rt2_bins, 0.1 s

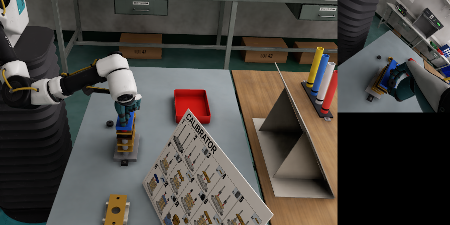R 447 -391 968, 0 1 -100, 9 100 1, 19, tips 15 29 124, 24 63 125, 6 62 125, -10 43 56, -22 42 51. Base. Camera 498 -1347 1683, 8 81 -58, 100 -8 3

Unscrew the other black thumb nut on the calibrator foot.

0 127 128 128 128 128 121 245 126 123 131 128 131 130 129 131 130 128 128 128 128 128 128 128 128 128
